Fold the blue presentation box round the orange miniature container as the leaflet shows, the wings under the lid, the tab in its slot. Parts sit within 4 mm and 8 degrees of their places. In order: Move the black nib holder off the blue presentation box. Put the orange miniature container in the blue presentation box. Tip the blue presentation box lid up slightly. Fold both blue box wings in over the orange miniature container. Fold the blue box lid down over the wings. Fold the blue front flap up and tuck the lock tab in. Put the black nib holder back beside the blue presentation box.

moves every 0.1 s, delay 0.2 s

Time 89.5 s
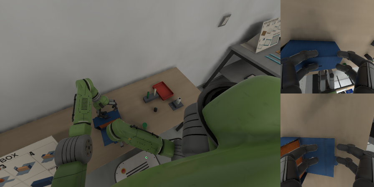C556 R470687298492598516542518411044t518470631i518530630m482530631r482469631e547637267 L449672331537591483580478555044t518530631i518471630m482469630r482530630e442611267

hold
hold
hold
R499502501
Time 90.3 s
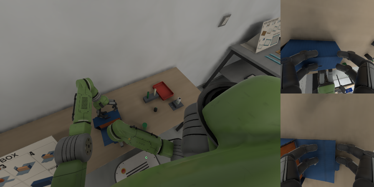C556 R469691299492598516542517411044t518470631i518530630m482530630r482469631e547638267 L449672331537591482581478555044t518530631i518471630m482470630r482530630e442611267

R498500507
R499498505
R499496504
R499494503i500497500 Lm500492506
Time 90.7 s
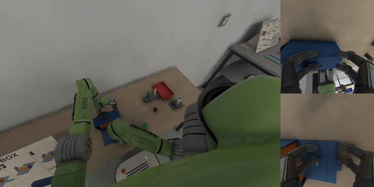C556 R469690301492599515542517411046t518470631i518532631m482532631r482469631e546638267 L449672331537591483581478555044t518530631i518471630m482470630r482530630e442611267

R499491503502500501500m500496500
R499488503503500501500i500495500
R498485503503500501500i500494499m500494499
R497483505
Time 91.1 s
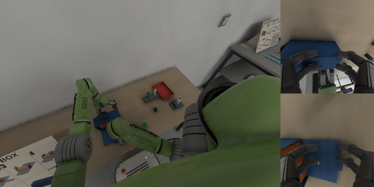C556 R469687301492598517542519411047t518470631i518533632m482533632r482469631e546637267 L449672331537591483581478555044t518530631i518471630m482470630r482530630e442611267

R497484506i500493498m500493498
R497489506i500493498m500493498
R498496504i500492498
Ri500492498m500492498
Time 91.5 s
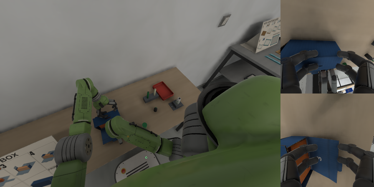C556 R468681302491598518542520411046t518470631i518533631m482533631r482469631e545636268 L449672331537591483581478555044t518530631i518471630m482470630r482530630e442611267

Rm500492498
R498499504i500492498 Lm500491506
R497492507503500501500m500492498
R495484510505500502500i500492498
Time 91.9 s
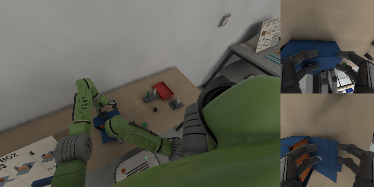C556 R468681302491598518542520411045t518470631i518532631m482532631r482469631e545636268 L449672331537591483581478555044t518530631i518471630m482470630r482530630e442611267

R494481512507500504500m500491498
R493481514509501504500i500492498m500491498
R493482515510501504500
R494483514510500505500
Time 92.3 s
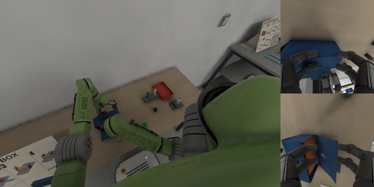C556 R466673306487596526541529413043t518470631i518529629m482529629r482469631e544635268 L449672331537591483581478555044t518530631i518470630m482470631r482530630e442611267

R499484503506500503500m500496501
R504485491501500500500i500499501m500499501
R504489489499500499500i500504502m500505502
Ri500506502m500506502
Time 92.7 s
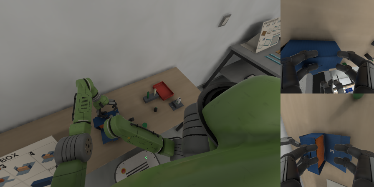C556 R466666307484593533540537416037t518470631i518524629m482523629r482469631e546634267 L449672331537591482581478555044t518530631i518471630m482470631r482530630e442611267

hold
hold
R499500501499505502500t500505500i500497500m500497500r500503500
R498500501498511505500t500507500i500495500m500495500r500505500
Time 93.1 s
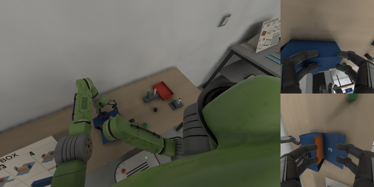C556 R467665305484593533540536416043t518470631i518529631m482529631r482469631e546633268 L449672331537591482581478555044t518530631i518470630m482470631r482530630e442611267

R497500502497517508500i500495500m500495500r500506500 Lm500491505
R495499503496521510500i500495500m500495500r500506500
R495499503495524511500i500495500m500495500r500506500
R495499503495525512500t500501500i500495500m500495500r500506500
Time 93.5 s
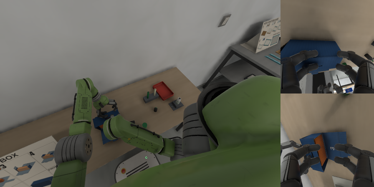C556 R465665306482593532516535408031t518477631i518524630m482524631r482475631e545635268 L449672331537591482581478555044t518530631i518470630m482470631r482530630e442611267

R495500504495526512500t500502500i500495500m500495500r500506500 Lm500491505
R494500504495526512500t500503500i500495500m500495500r500506500
R494502504495526512500t500504500i500495500m500495500r500506500
R493503505496526512500t500504500i500495500m500495500r500506500
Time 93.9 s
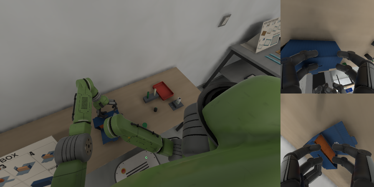C556 R463665308478592533475527407023t518479631i518518630m482518631r482482631e544638268 L449672331537591482581478555044t518530631i518471630m482470630r482530630e442611267

R492504507496526512500t500504500i500495501m500495500r500506500
R491505509495526512500t500504499i500495500m500495499r500506499
R491507511495526512500t500504500i500495500m500495500r500506500
R491508512495525512500t500504500i500494500m500495500r500505500 Lm500491506
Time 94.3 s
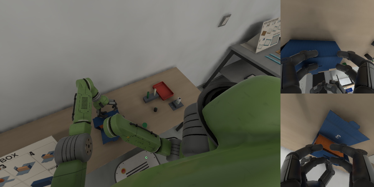C556 R459666311476590535439514422012t518484631i518512631m482512631r482489631e542640268 L449672331537591483581478555044t518530631i518470630m482470630r482530630e442611267

R492509511496524511500t500504500i500495500m500495500r500505500
R493509510497521510500t500505500i500495500m500495500
R495510507498515507500t500505500
R497511503498509504500t500505500
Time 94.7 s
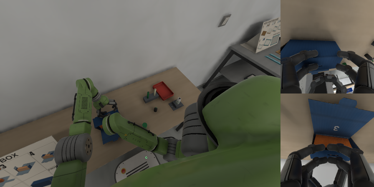C556 R456670316474589538415498448000t518490631i518506631m482507631r482494632e540643269 L449672331537591482581478555044t518530631i518471630m482470630r482530630e442611267

R499511501499504502500t500505500
R500510500t500504497i500493495m500492495r500508495 Lm500490506
R501507499t500509493i500484489m500483489r500517489
Rt500514489i500477482m500476482r500523483 L501506497
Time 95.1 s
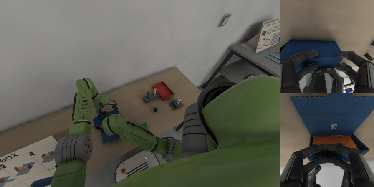C556 R455674317474588540411494455000t518493631i518506632m482506631r482494631e540644269 L449672331537591482581478555044t518530631i518470630m482470630r482530630e442611267

Rt500515488i500476481m500475481r500524482 L500498497502497499500
Rr500524482 L497490496504494499500
L491486492507487500500
L485486488510480501500m500498500
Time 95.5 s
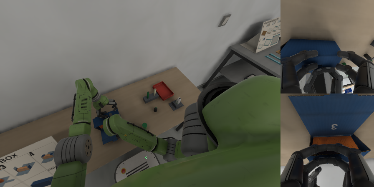C556 R455674316474588540411494455000t518494630i518504630m482505630r482495630e540644268 L449670330537592485579477557044t518530631i518471630m482464635r482530630e442611264

L480489485511476502500m500507496
L478491485511474503500m500508495
L478492485511473503500m500507496
L479493484511473503500e511518456
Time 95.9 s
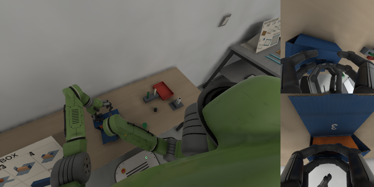C556 R455674317474588540411494455000t518494630i518504630m482505630r482495630e540644269 L442665326535593511558469576043t518530631i518471630m482467633r482530630e444618246

Re500501500 L480495483511474503500
L482497483511474503500
Re501497500 L486500483511474503500e518515457
Re501499500 L489505481510474503500e519522456
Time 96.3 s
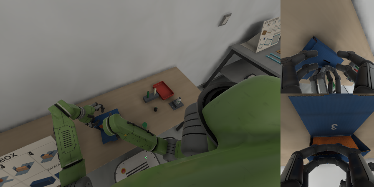C556 R455674317474588540411494455000t518494630i518504630m482505630r482495630e540643269 L433662320521590538527458586044t518530631i518471630m482470631r482530630e450623227

L493508480511474503500
L496510480511473503500
L497512480511473503500
L497514481511474503500
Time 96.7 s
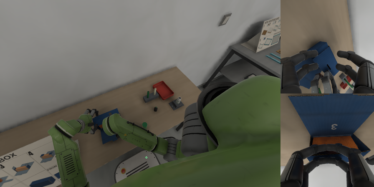C556 R455673317474588540411494455000t518494630i518504630m482505630r482495630e540642269 L429664312499583555496445583044t518530631i518471630m482470631r482530630e458628208

L497516485510477503500
L497517491508481502500
R501504499 L497517498506487502500
L497515503504492501500
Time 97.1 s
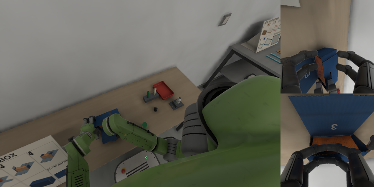C556 R455673317474588540411494455000t518494630i518504630m482505630r482495630e540642269 L427670306477575562473434570044t518530631i518471630m482470631r482530630e458628192

L498510503502496501500
L499504502501498500500
hold
hold
